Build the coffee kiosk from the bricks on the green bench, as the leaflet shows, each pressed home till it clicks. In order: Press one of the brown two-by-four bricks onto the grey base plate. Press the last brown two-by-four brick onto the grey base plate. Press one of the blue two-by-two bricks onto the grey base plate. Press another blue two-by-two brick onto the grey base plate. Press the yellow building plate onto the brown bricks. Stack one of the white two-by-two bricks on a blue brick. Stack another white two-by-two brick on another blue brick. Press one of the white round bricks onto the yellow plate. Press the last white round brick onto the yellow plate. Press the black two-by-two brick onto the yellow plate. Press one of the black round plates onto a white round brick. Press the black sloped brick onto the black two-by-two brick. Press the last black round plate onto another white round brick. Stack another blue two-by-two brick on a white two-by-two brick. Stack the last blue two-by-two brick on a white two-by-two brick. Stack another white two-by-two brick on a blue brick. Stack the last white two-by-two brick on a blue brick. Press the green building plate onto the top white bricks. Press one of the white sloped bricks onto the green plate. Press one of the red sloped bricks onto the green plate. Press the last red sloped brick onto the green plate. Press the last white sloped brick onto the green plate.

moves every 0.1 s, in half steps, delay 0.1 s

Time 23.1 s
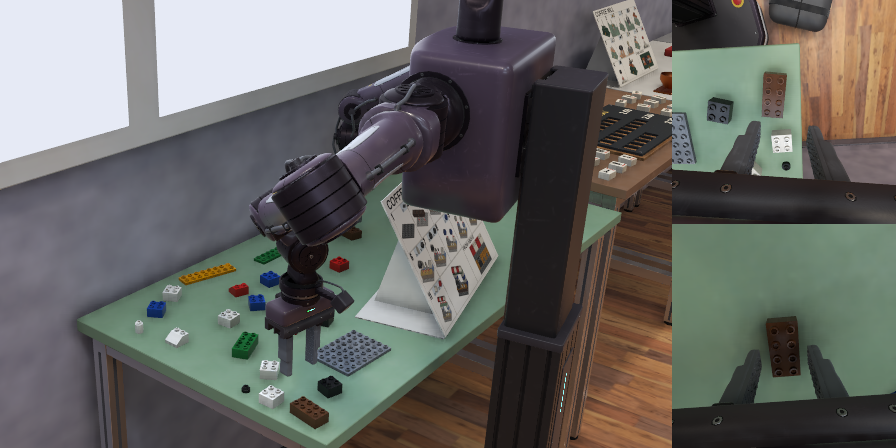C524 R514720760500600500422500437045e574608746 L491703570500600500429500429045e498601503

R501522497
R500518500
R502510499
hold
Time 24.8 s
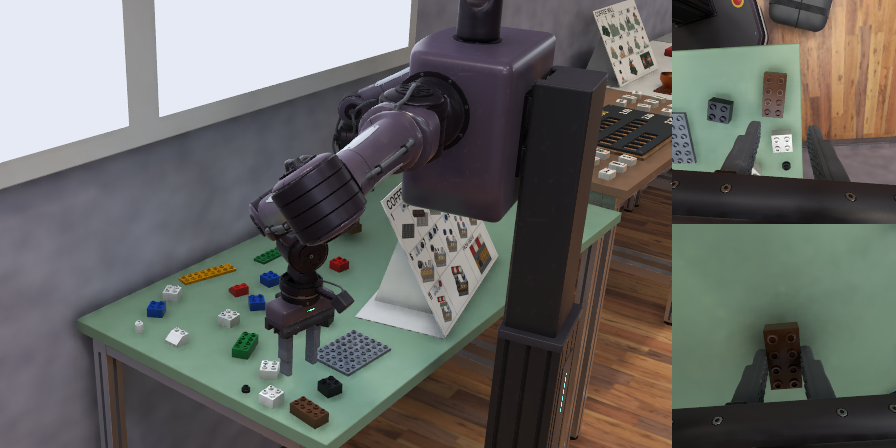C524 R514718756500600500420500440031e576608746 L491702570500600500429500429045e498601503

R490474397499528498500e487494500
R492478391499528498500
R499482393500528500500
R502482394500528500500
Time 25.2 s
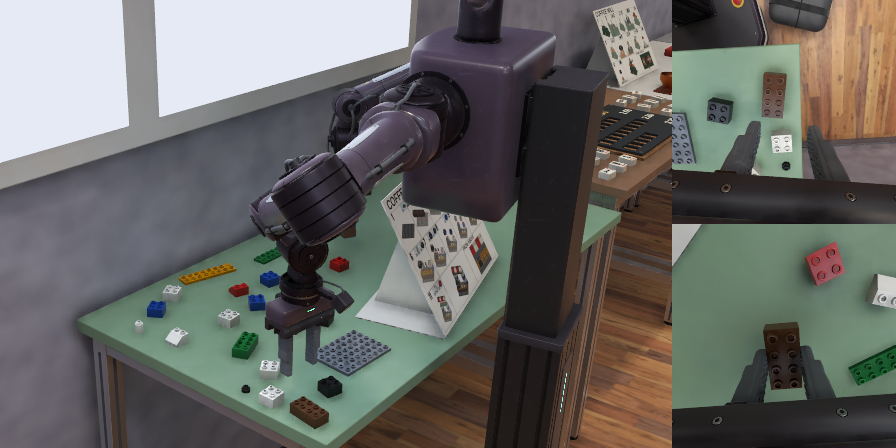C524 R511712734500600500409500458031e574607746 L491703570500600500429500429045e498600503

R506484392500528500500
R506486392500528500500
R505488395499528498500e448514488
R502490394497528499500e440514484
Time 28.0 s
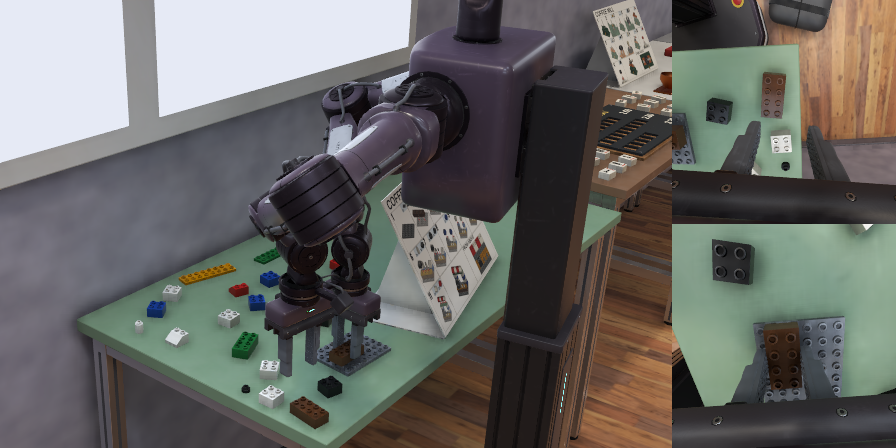C524 R512721613500600500424500565031e511625682 L491703570500600500429500430045e498600503

R502504505
hold
R503502501
R504504498
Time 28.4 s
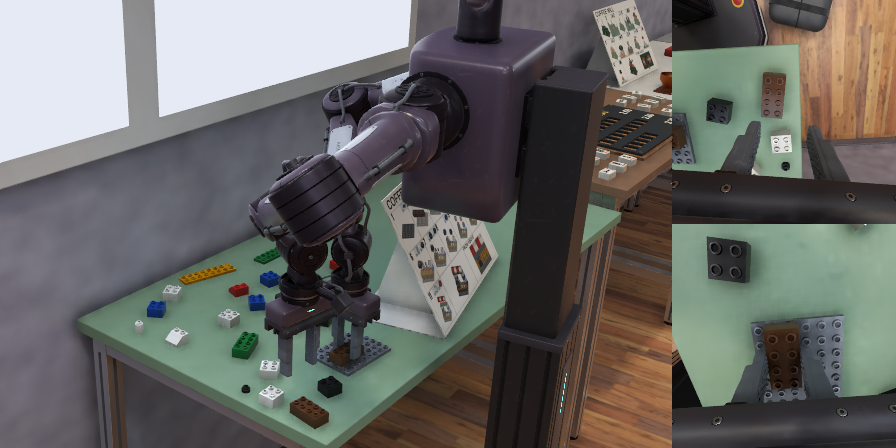C524 R512722614500600500425500566031e511625682 L491703570500600500429500429045e498600503

R502504499
R503504501
R503514501
R501524502
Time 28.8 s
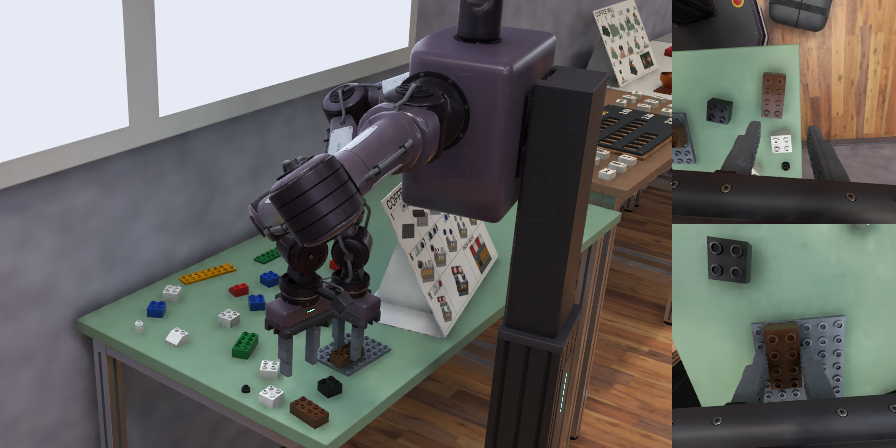C524 R512722613500600500424500566031e511626682 L491703570500600500429500429045e498600503

R501526502
hold
hold
R503518501
R503520501
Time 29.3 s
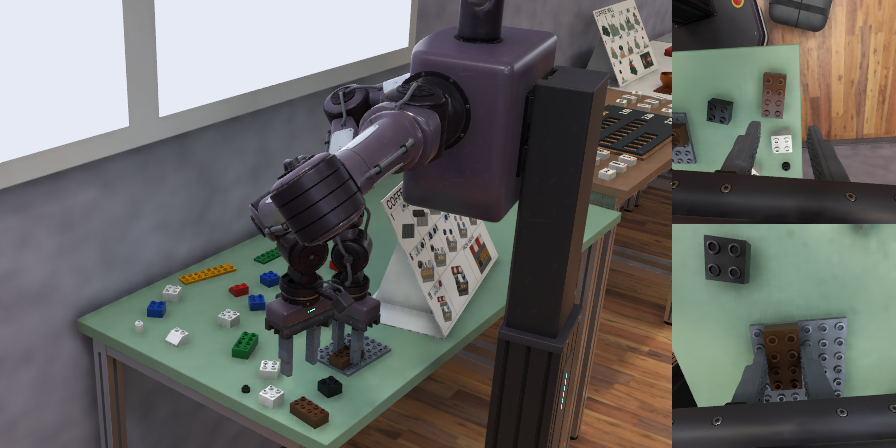C524 R512724613500600500424500565031e511627681 L491703570500600500429500430045e497600504

hold
hold
hold
R503508501
R502502499500500500510
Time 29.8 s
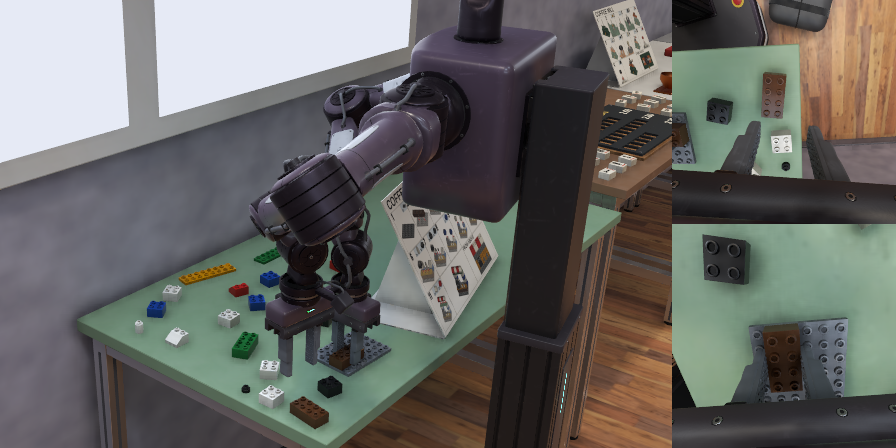C524 R512724613500600500424500565031e511627681 L491703570500600500429500429045e498600503

R502500499
hold
hold
hold
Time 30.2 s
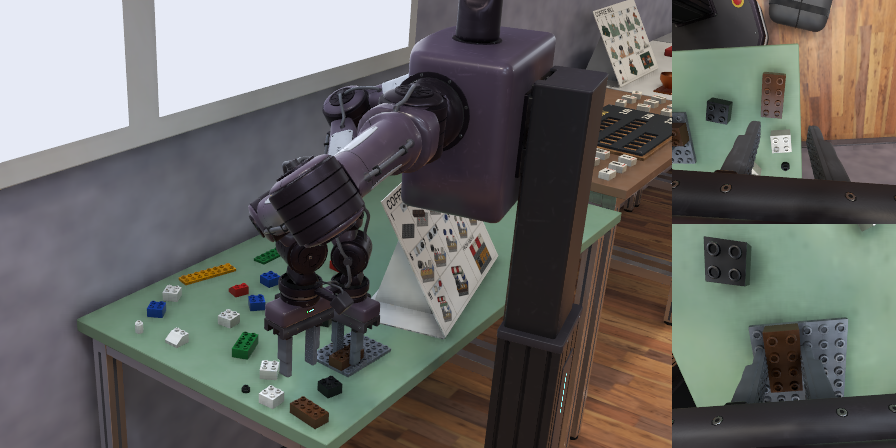C524 R511724613500600500424500565031e511627681 L491703570500600500429500429045e498600503

hold
R503496501 L503504501
R503478501 L505522502
R502462504500498500500 L511542504
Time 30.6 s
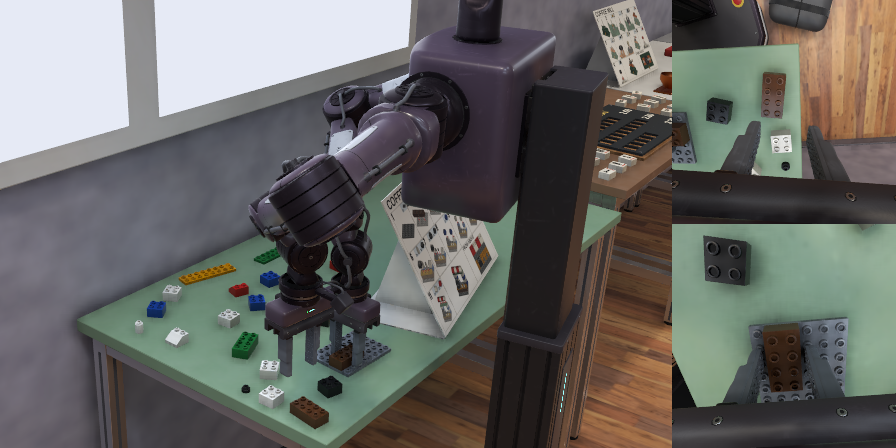C524 R512724613500600500424500565041e511627681 L491703570500600500429500429045e497600504

R492460517500492500500 L519556502
R483464534500482500504 L523558503e477516517
R470472560500468500500 L520550504502500499500
R460480580500458500500 L518542505
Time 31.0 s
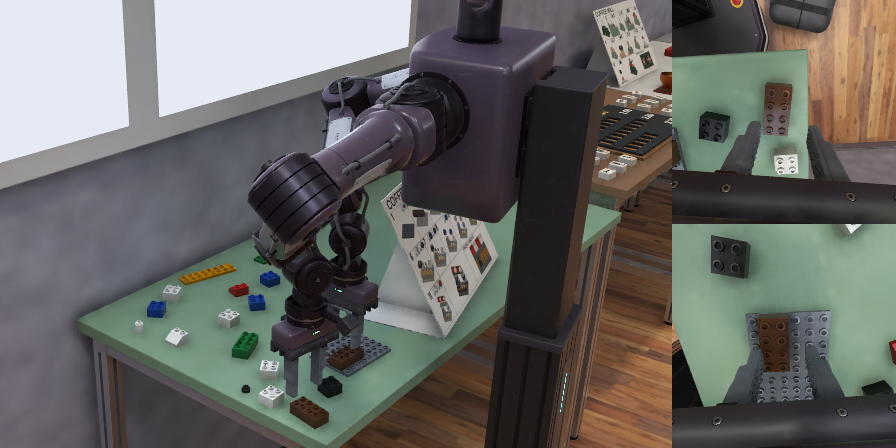C524 R510716617500600500420500560041e510622686 L493714570500600500429499430045e491602507

R453488590500454500500e506450572 L508522503
R452494592500452500500
R454498591500452500500
R453500590500452500500
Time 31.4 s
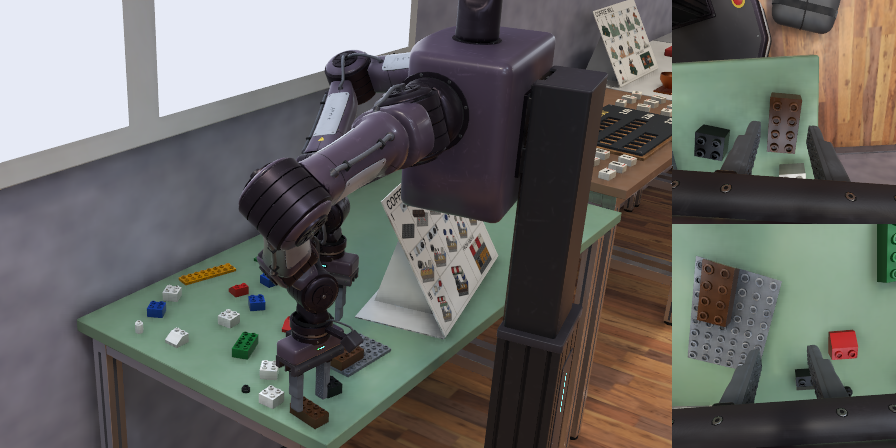C524 R500713636500600500405500530045e512612701 L495720570500600500429500430045e488605509

R453504590500450500500
R453506590500450500500
R452508592501452502500e513466529
R452508592501452502500
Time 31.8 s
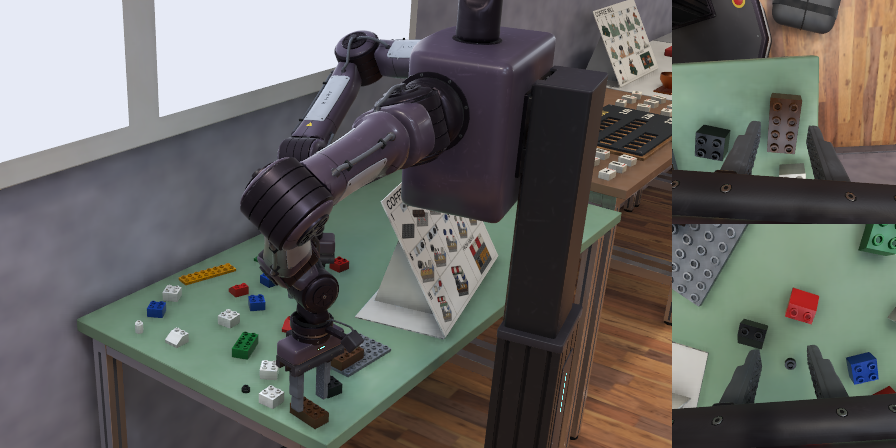C524 R489714656501600500400501493045e517605712 L496720570500600500429501430045e489604509

R453508590500452500500
R453510590500452500500e517498523
R453512590500452500500e515508519
R456514586500454500500e509504509 L503500501
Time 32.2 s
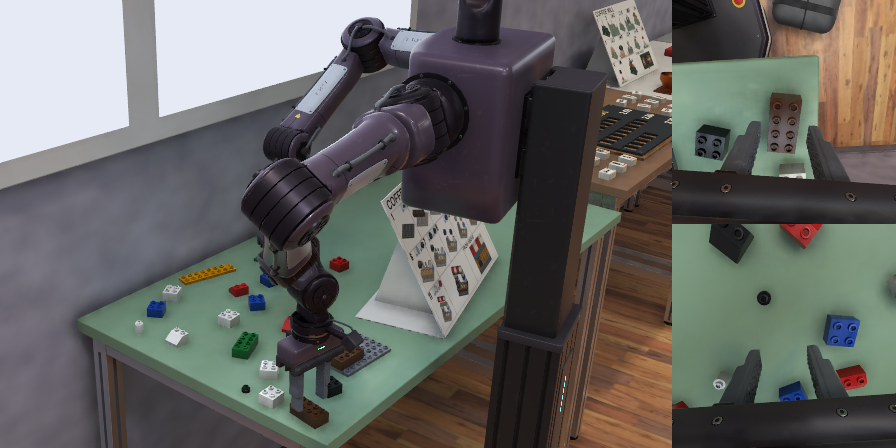C524 R479716676500600500409500458045e520600717 L496720570500600500429501429045e489604509

R465512569501464502500e504506505
R479510545501476502500e507514506
R490506522501486502500
hold
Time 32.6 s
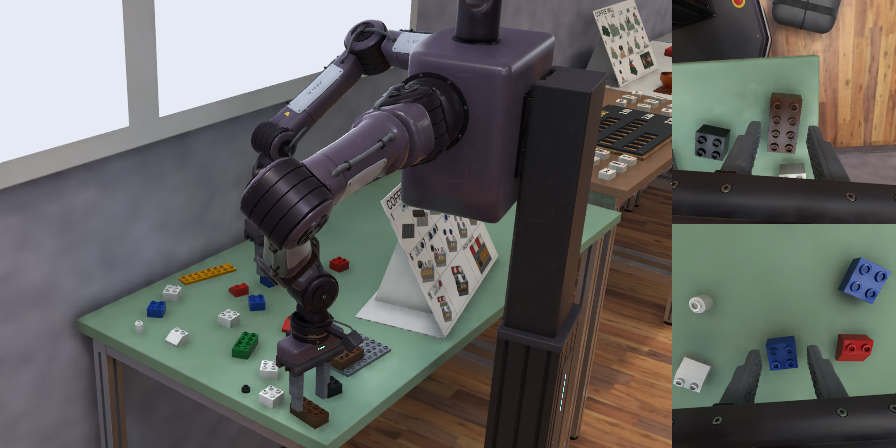C524 R471719691500600500424500435045e522602719 L495720570500600500429501430045e489604509

hold
hold
hold
hold
R503500501 L502498504
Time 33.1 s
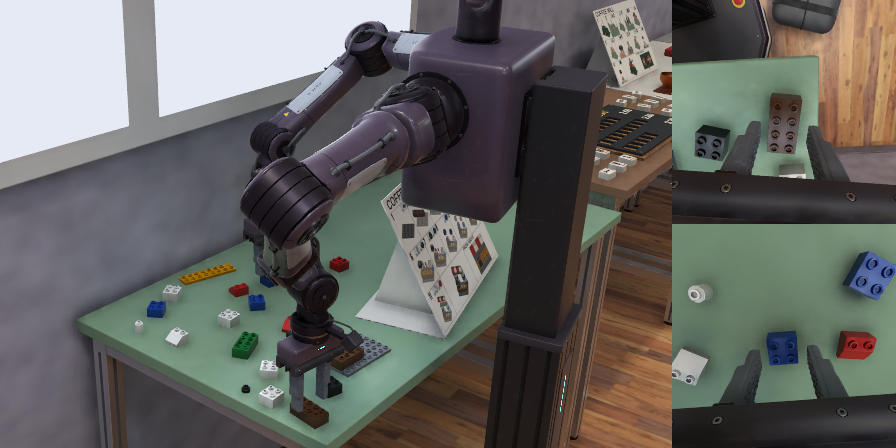C524 R471720692500600500426500433045e522603719 L496720570500600500429501429045e489604509

R503500503
hold
hold
hold
L503510501
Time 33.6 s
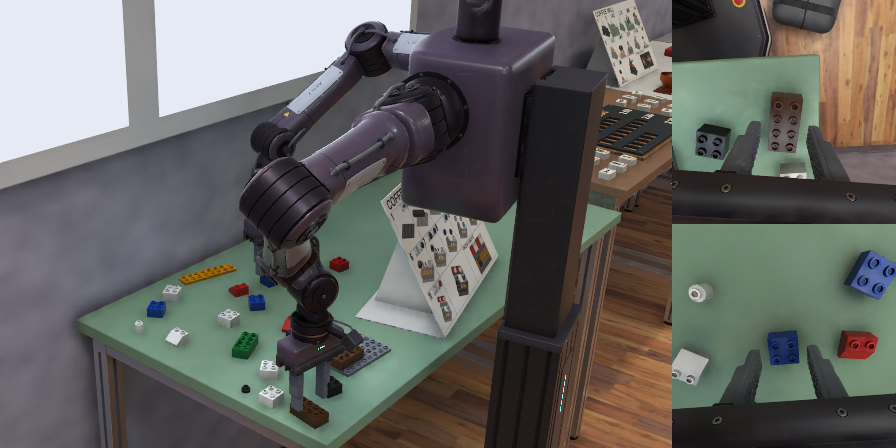C524 R471720692500600500426500433045e522603720 L495720571500600500429501429045e488604509

L503520501
L504522498e493514508
L502520499500500500460e495514504
L504510500500500500460
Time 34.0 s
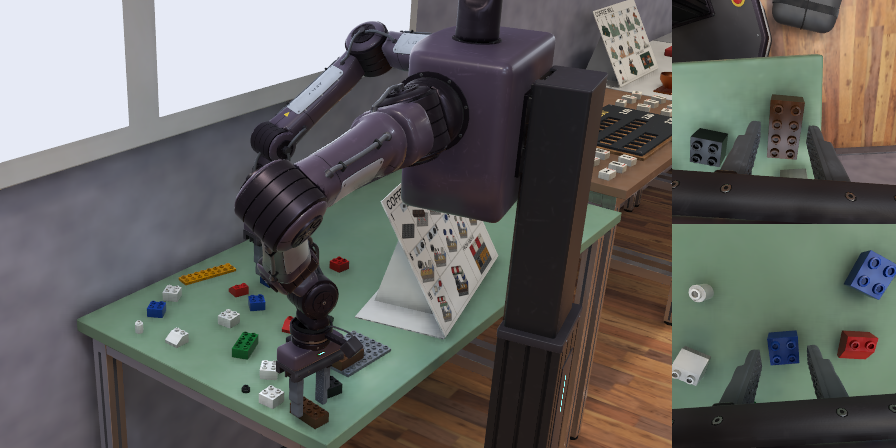C524 R471720692500600500426500433045e522603720 L495723571500600500429500429045e487606510

L501502502501500502460
L503498501500500500460
L502498499498500501469
hold
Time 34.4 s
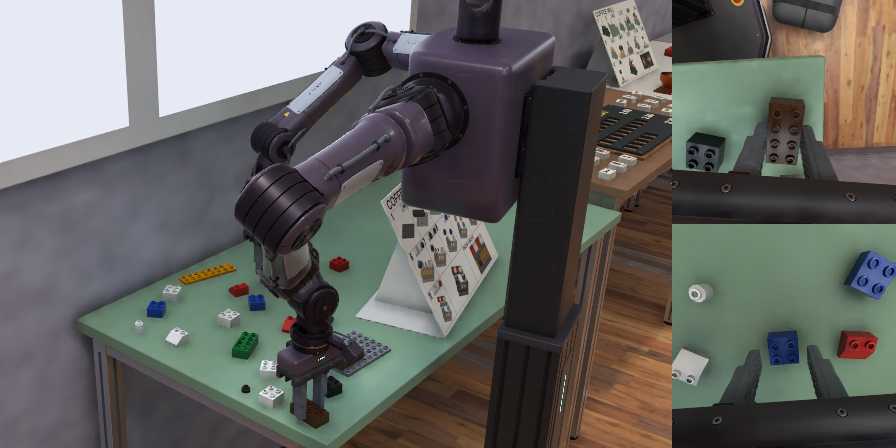C524 R471720692500600500426500433045e522603720 L496725571501600500429501430031e487607511

L503496501
L504482505500502500500
L507466510500508500500
L517462527500522500500
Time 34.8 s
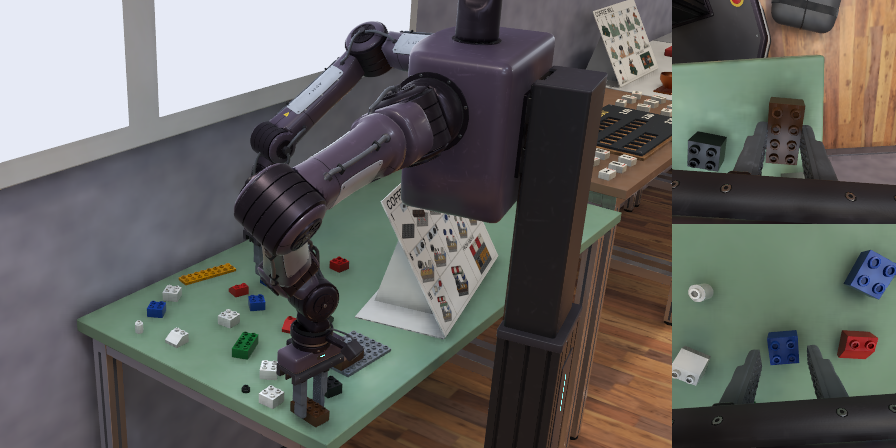C524 R471720692500600500426500433045e522603720 L496723571500600500429500430030e487607511

L524464548500536500500
L532470569500552500500
L539474581500562500500
L543478588500564500500
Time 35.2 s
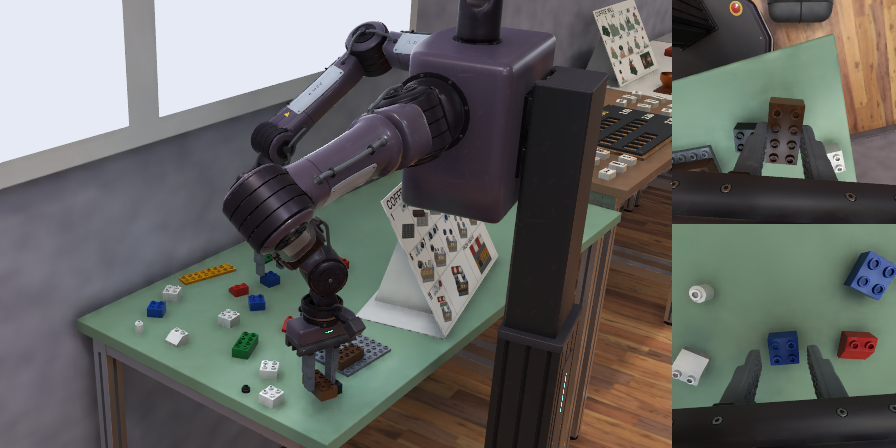C524 R471720692500600501426500433045e522603720 L501716581500600501413500451030e480610517

L543482588498564501500e413546641
L544488586498564501500e429540653
L544492586500566500500e453532651
L544496587500564500500e468520655
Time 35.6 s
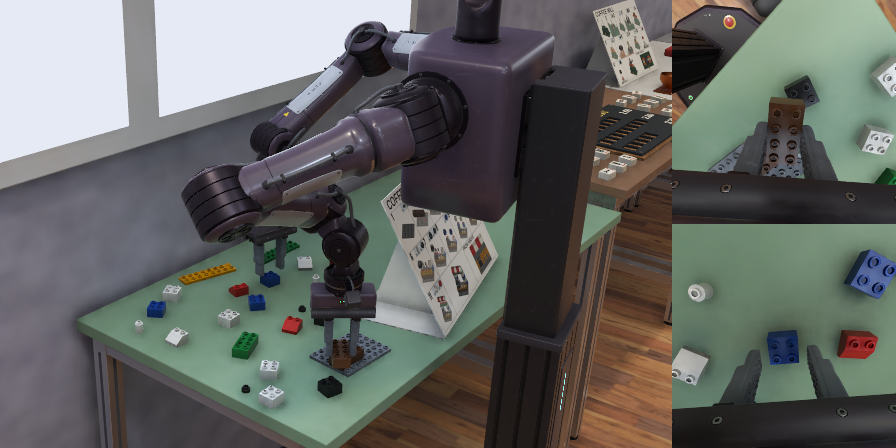C524 R471720692500600500426500433045e522603720 L510712599500600500400500499030e463620546

L544498587500564500500e478492668
L542506582500562500500e494478655
L538514577500558500500e510492618
L530522557502544499500
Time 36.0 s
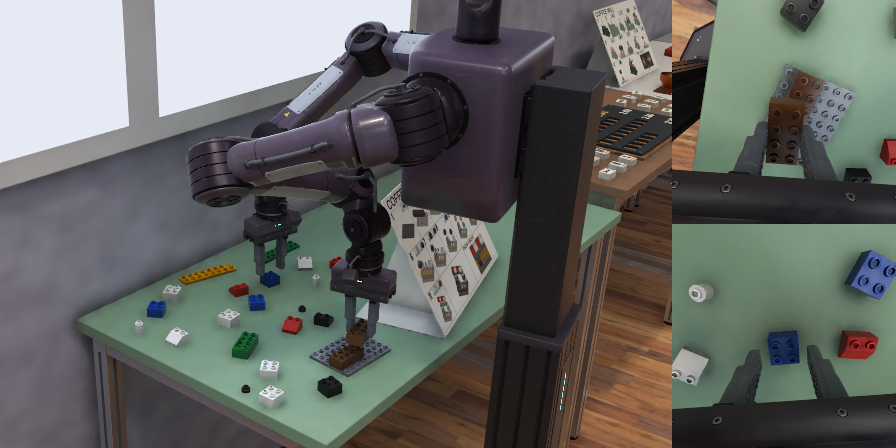C524 R471720692500600500426500433045e522603720 L519712618500600500411500546030e460620581

L520530535502528499500
L508532514
L503530501
L502518499
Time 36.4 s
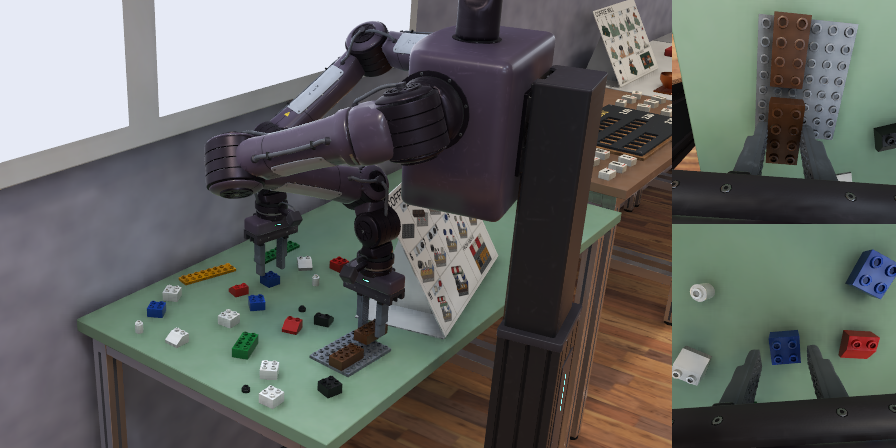C524 R471720692500600500426500433045e522603720 L523719627500600500424500565030e464624592

hold
hold
hold
hold
hold
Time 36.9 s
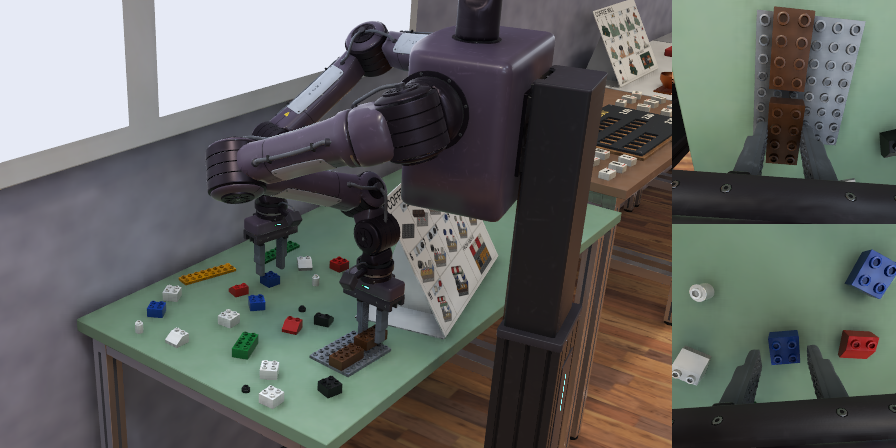C524 R471720692500600500426500433045e522603720 L523721627500600500424500565030e464625592

hold
hold
L501500497
L501500497500502500500
hold
L501498497
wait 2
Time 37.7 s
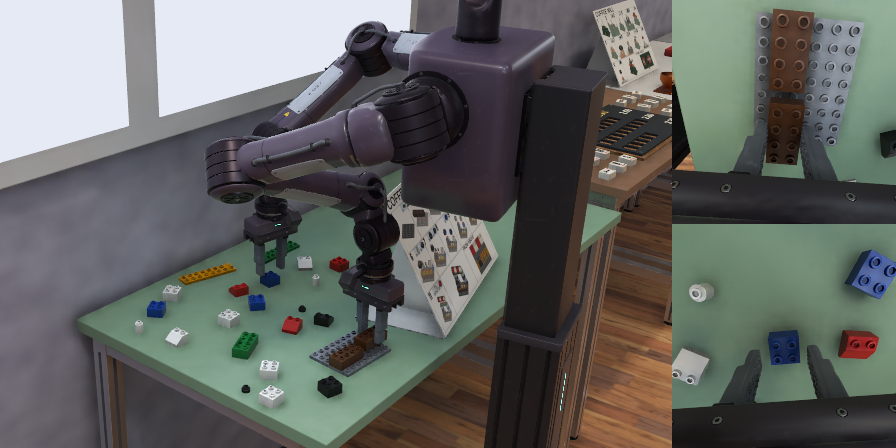C524 R471720692500600500426500433045e522603720 L523721627500600500425500566030e464625591

R504510498 L499500494
R504520498 L498500490
R502522499 L496500491
R500518500500500500460 L497500493
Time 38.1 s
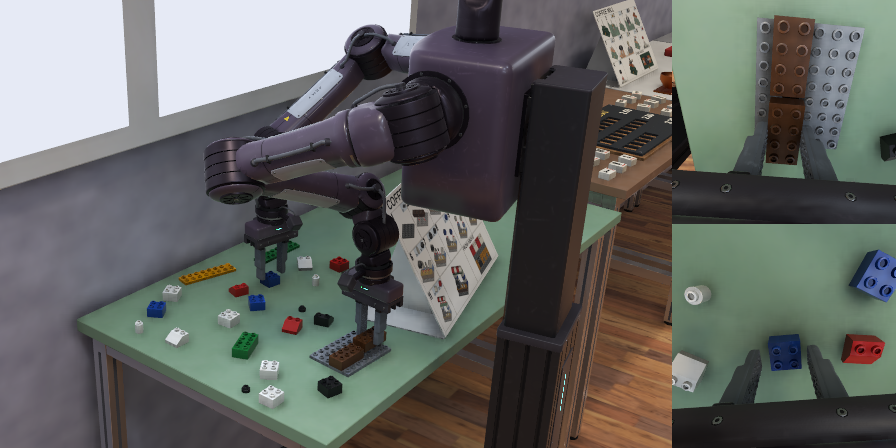C524 R471723692500600500426500433045e522604719 L523721626500600500425500566030e464625590

R502512499500500500460 L500502496
R503502501500500500460 L503504497
R503498501500500500460 L502504499
R502498499500500500469 L502504499
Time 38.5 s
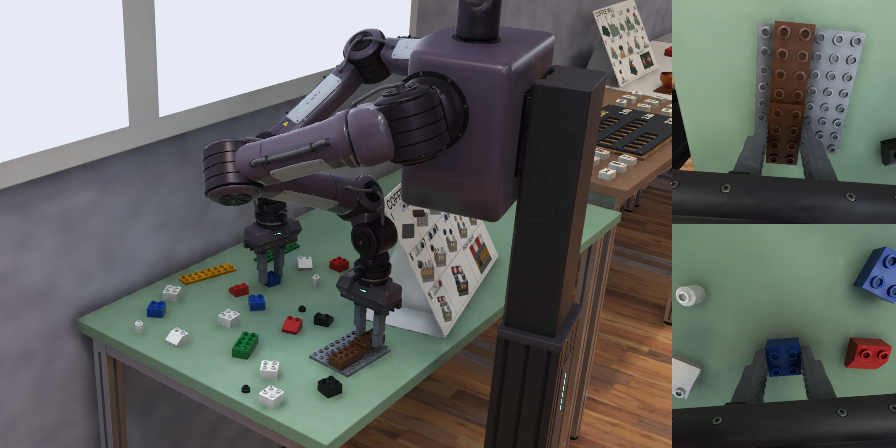C524 R471725692500600500426500433031e521606718 L522722625500600500425500566030e463625589

L502504499
L502504499
L502512499
L502522499
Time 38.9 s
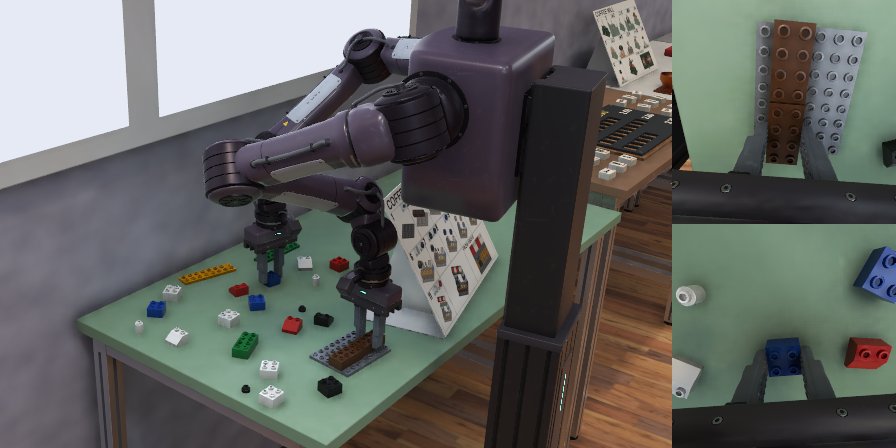C524 R471725692500600500426500433031e521606718 L522723625500600500425500566030e463625589

L502522499
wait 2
L502508499
L502502499500498500510
L502500499
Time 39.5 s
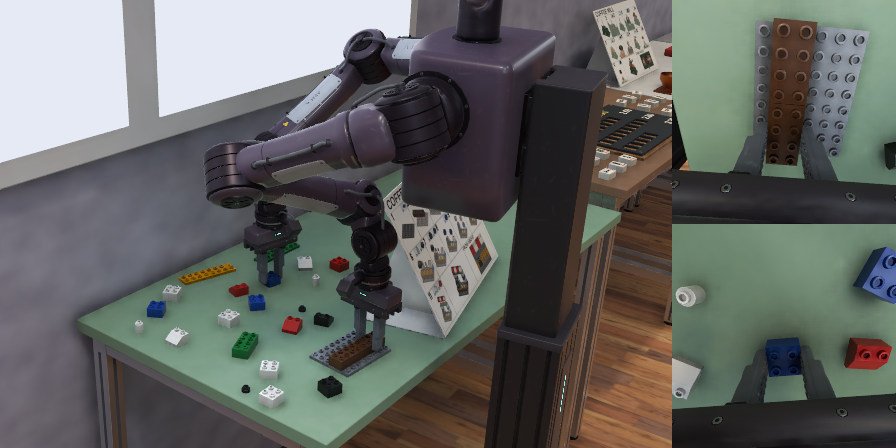C524 R471725692500600500426500433031e521606718 L522724625500600500425500566030e464626589

hold
hold
hold
hold
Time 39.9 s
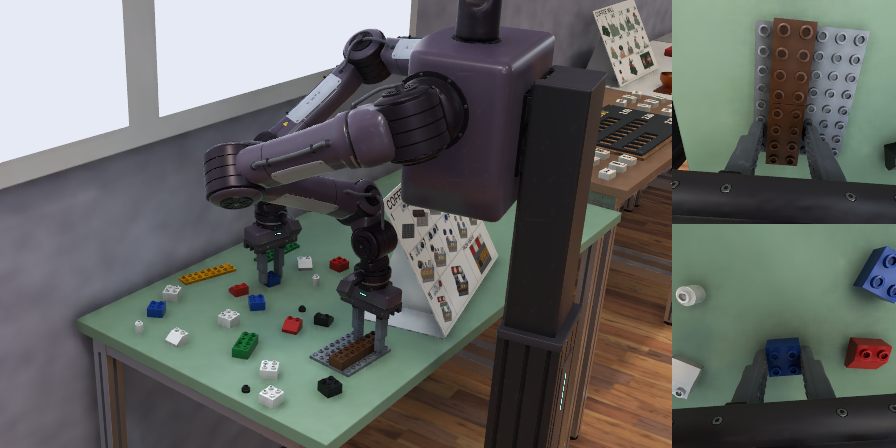C524 R471725692500600500426500433031e521606718 L522724625500600500424500565040e464626589

L501496497
L502480499
L498466501e492476506
L484462503500504500500
L466466507500510500504
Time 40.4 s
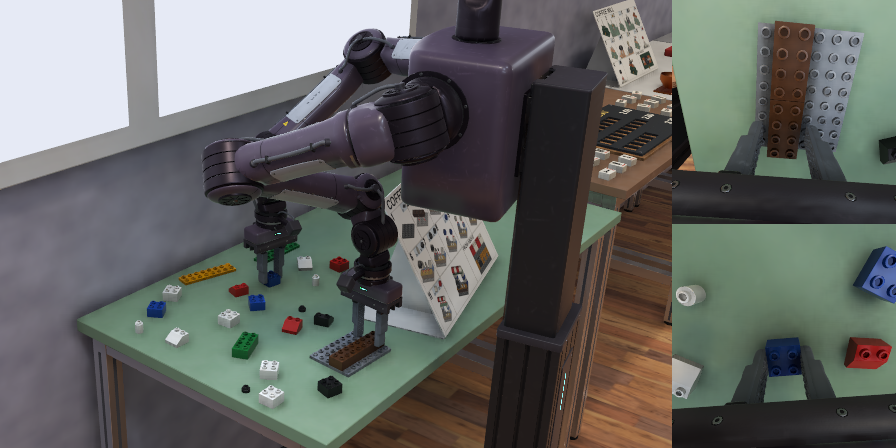C524 R471725692500600500426500433031e521606718 L522720625500600500424500565040e463624589

R502498499 L437474511500514500500
L415482517500518500500
L404486520500520500500
L403490518500522500500
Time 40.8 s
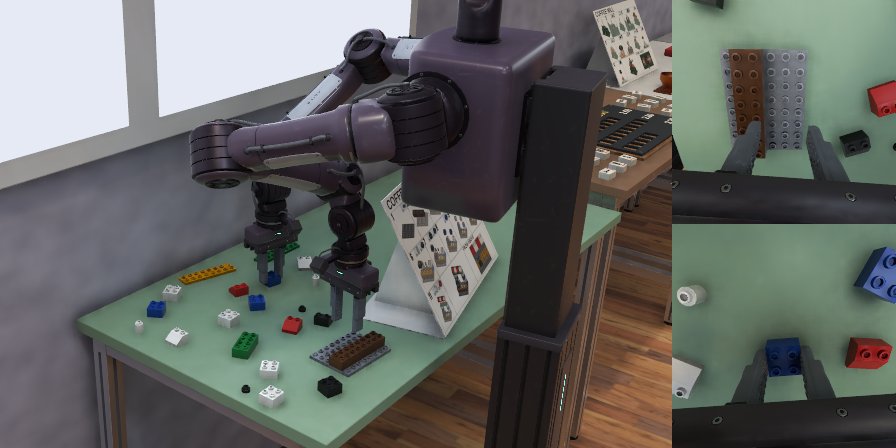C524 R471725692500600500426500433031e521606718 L509714628500600500431500573044e459615583

L402494521501522502500e490460474
L404498520501520502500
L404498520500520500500
L404500520500522500500
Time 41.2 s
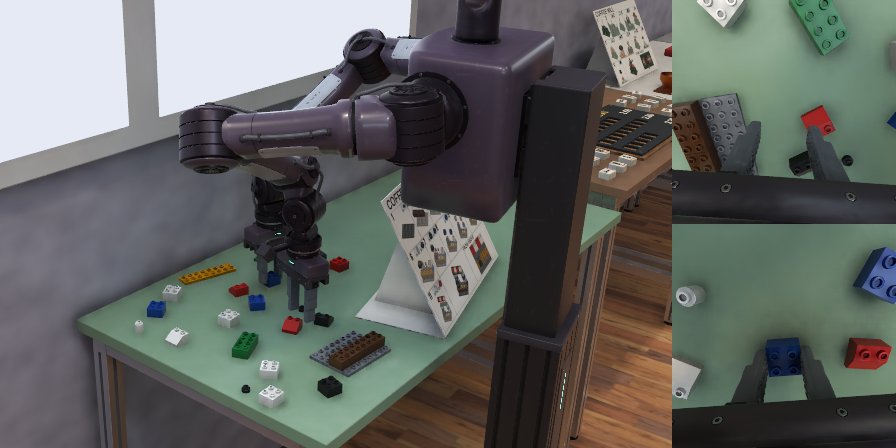C524 R471725692500600500426500433031e521606718 L487713633500600500444500583044e456607577

L403502518501522502500
R502496499 L403504518501520502500
R505480496 L402504521500520500500e501490526
R508466488 L404502520500522500500e502486532
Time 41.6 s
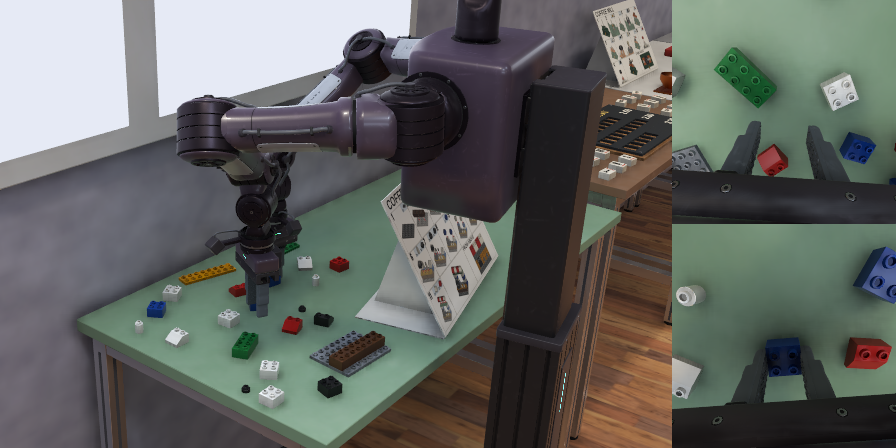C524 R471725692500600500426500433031e521606718 L465714638500600500458500591044e456604576

R516464464500498500500 L404502520501522502500
R529470438 L409502517501520502500
R536476420500496500500 L430500515501514502500
R540482409500496500500 L453500508501510502500
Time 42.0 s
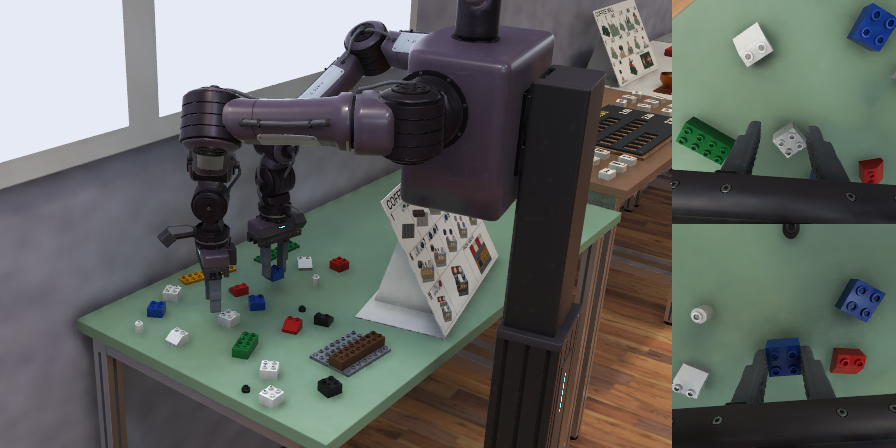C524 R474718685500600500426500432031e521602719 L444715643501600500473500596044e457602583

R541486407500496500500 L479500503
R540490405500496500500
R541494407500496500500e473510455
R541496407500494500500e472512449 L502498499
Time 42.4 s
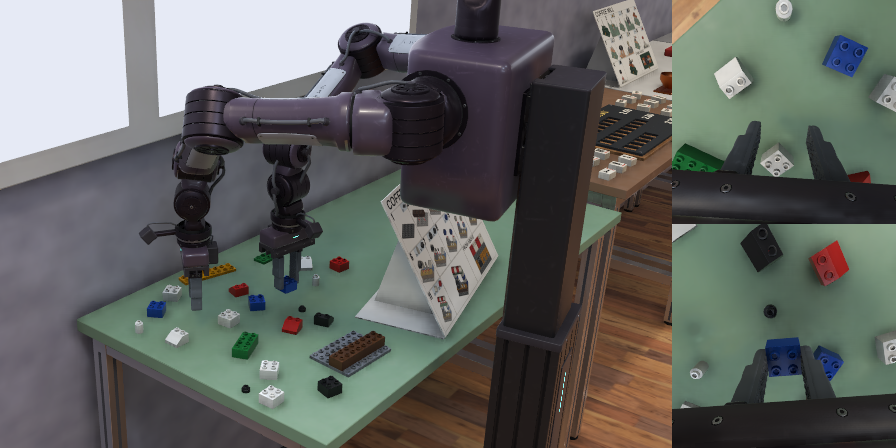C524 R482715664500600500429500430031e517603714 L437715644500600500478500597044e457603586

R540500409e474514448
R540506409499496498500
R542510408499496498500
R539512407500496500500
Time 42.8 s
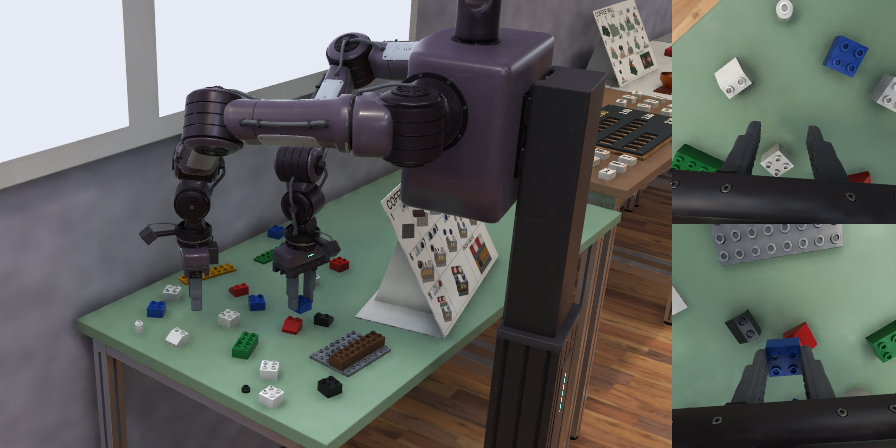C524 R490715644500600500431500428031e511606702 L437715644500600500477500597044e457603585

R540516409501496502500
R540518414499496503500
R531518433498496501500e499536450
R520516458e506538469
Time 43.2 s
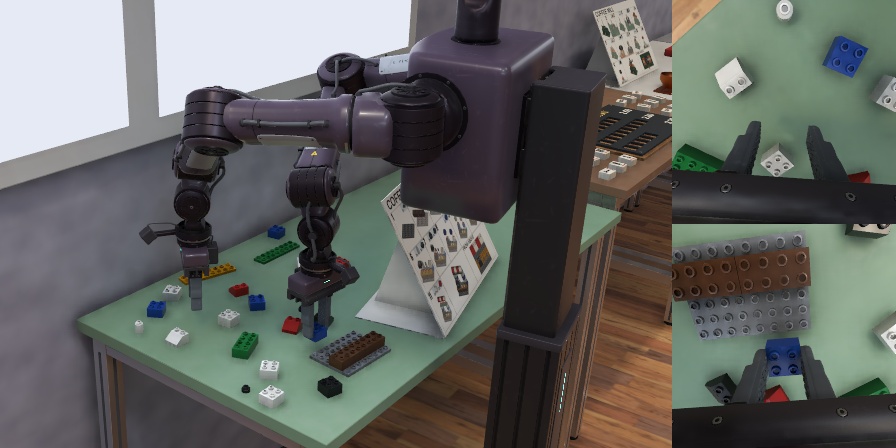C524 R498719623500600500433500425031e508613686 L437715644500600500477500597044e457603585

R511508482e506524489
Re502508499
hold
hold
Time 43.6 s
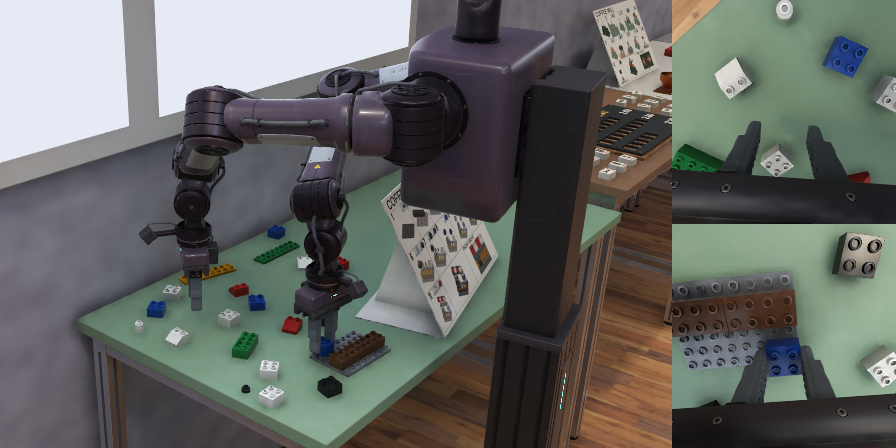C524 R500721617500600500434500425031e508618682 L437715644500600500477500597044e457603586

hold
hold
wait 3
L503498503
hold
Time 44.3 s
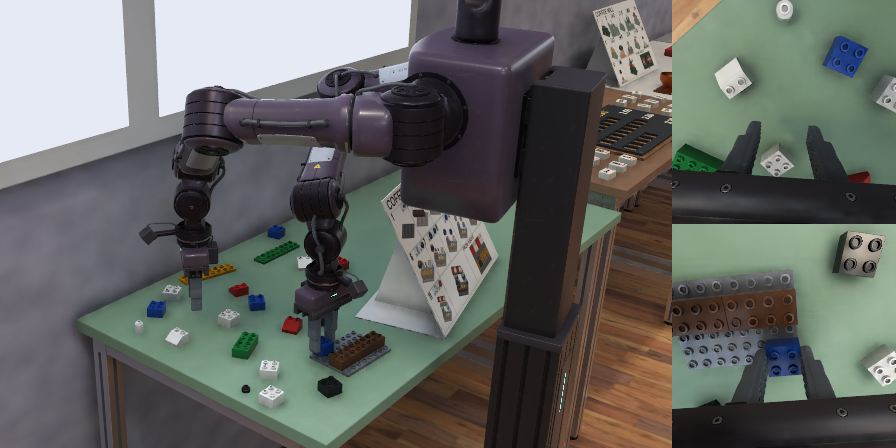C524 R500721618500600500434500425031e508618683 L437715644500600500477500597044e457603586

hold
hold
R501502502500498500500
R501506502
R503506501
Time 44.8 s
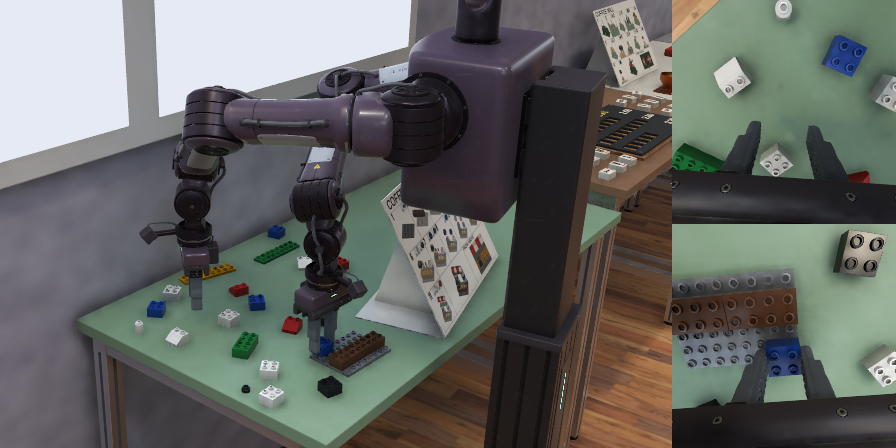C524 R500722618500600500435500424031e508618683 L437715645500600500477500597044e457603586

R502504499
R502504499
R503504501
R503508501e504512500
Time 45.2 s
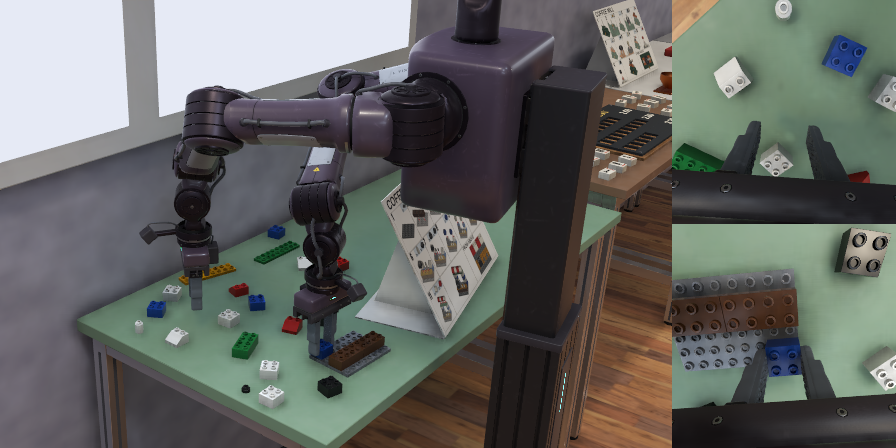C524 R500723618500600500435500424031e508619682 L437715645500600500477500597044e457603586

R503514501e507520501
R503514501e505516502
Re503510501
hold
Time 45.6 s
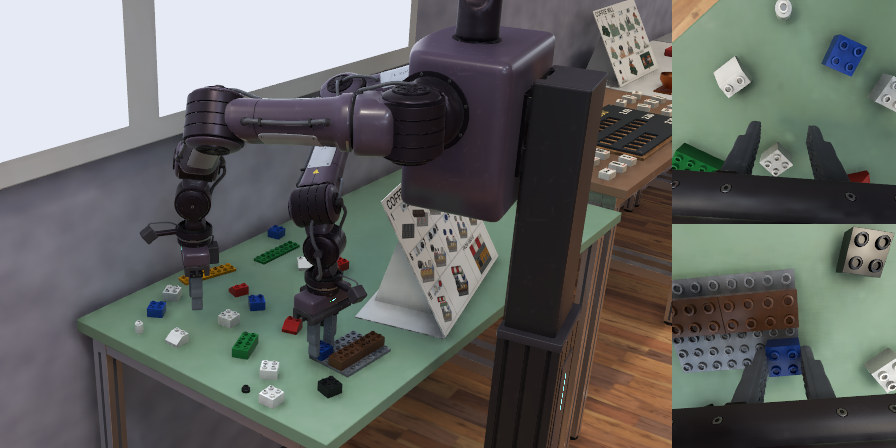C524 R500724618500600500435500424031e509621682 L437715645500600500477500597044e457603586

L502498499
hold
R503504501
R503500501500500500510
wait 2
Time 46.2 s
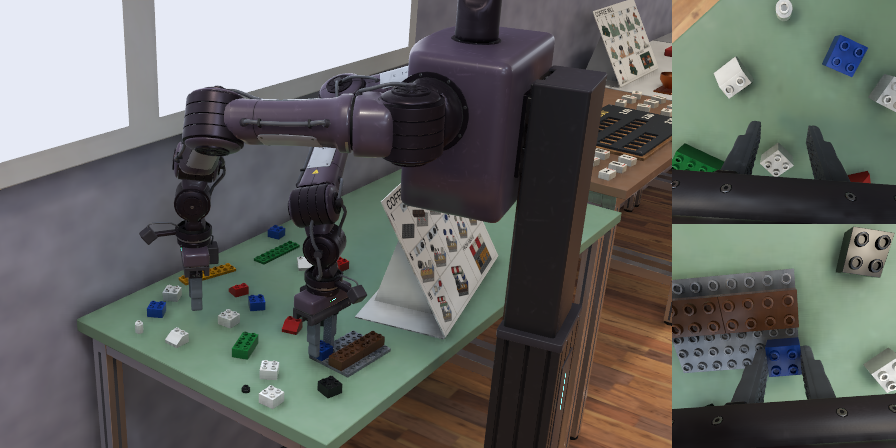C524 R500724618500600500435500424031e509621682 L437715644500600500477500597044e457603586

hold
R503496501
R503482501
R502468504
